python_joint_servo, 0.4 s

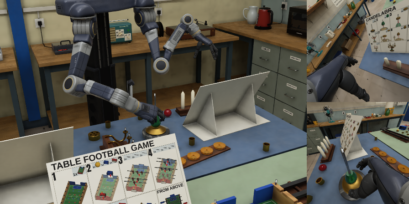R joints 51 39 -61 67 83 -76 -25, 489 -156 112, -38 51 -77, 82 57 -2, 73, tips 15 3 124, 23 90 125, 6 91 125, -10 41 66, -21 39 59. L joints -5 33 51 125 -13 -110 -30, 375 400 267, 0 0 -100, -88 -47 0, 96, tips 15 12 123, 21 -106 124, 4 -106 125, -13 -107 122, -28 -104 102. Torso joints 694. Base. Camera 1548 -1180 811, -66 64 -39, 71 71 -3
right.servo_j([0.890, 0.673, -1.057, 1.177, 1.448, -1.335, -0.436])
right.gripper.move(0.073)
right.move_thumb(0.015, 0.003, 0.124)
right.move_index(0.023, 0.090, 0.125)
right.move_middle(0.006, 0.091, 0.125)
right.move_ring(-0.010, 0.041, 0.066)
right.move_little(-0.021, 0.039, 0.059)
left.servo_j([-0.082, 0.569, 0.886, 2.190, -0.223, -1.923, -0.519])
left.gripper.move(0.096)
left.move_thumb(0.015, 0.012, 0.123)
left.move_index(0.021, -0.106, 0.124)
left.move_middle(0.004, -0.106, 0.125)
left.move_ring(-0.013, -0.107, 0.122)
left.move_little(-0.028, -0.104, 0.102)
torso.move(0.694)
base.move(0.000, 0.000, 0.000)

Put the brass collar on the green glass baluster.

right.servo_j([0.887, 0.680, -1.053, 1.168, 1.452, -1.338, -0.439])
right.gripper.move(0.072)
right.move_thumb(0.014, 0.003, 0.124)
right.move_index(0.023, 0.091, 0.125)
right.move_middle(0.006, 0.088, 0.125)
right.move_ring(-0.010, 0.041, 0.065)
left.servo_j([-0.083, 0.567, 0.887, 2.190, -0.221, -1.922, -0.518])
